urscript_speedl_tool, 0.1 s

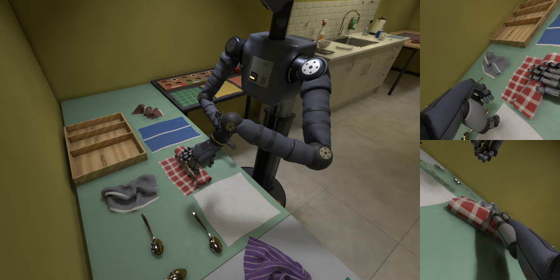R -51 741 750, -39 88 -26, -73 -47 -50, 28, tips 55 105 73, 27 142 98, 4 153 102, -18 147 96, -40 124 83. L -16 571 572, 7 100 5, 97 -8 22, 35, tips 15 -22 124, 21 -71 125, 4 -72 125, -12 -72 122, -27 -74 110. Base. Camera 732, 1 61 79, 100 -2 0

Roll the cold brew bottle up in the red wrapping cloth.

speedl(in_tool([0.003, 0.058, 0.037, 0.00, 0.00, 0.00]), a=5) # right
rq_move(179) # right
set_thumb([0.000, 0.000, 0.000]) # right
set_index([-0.001, 0.010, -0.006]) # right
set_middle([0.000, 0.000, 0.000]) # right
set_ring([0.000, 0.000, 0.000]) # right
set_little([0.000, 0.000, 0.000]) # right
speedl(in_tool([0.000, 0.000, 0.000, 0.00, 0.00, 0.00]), a=5) # left
rq_move(163) # left
set_thumb([0.000, 0.000, 0.000]) # left
set_index([0.000, 0.000, 0.000]) # left
set_middle([0.000, 0.000, 0.000]) # left
set_ring([0.000, 0.000, 0.000]) # left
set_little([0.000, 0.000, 0.000]) # left
set_base([0.000, 0.000, 0.00])
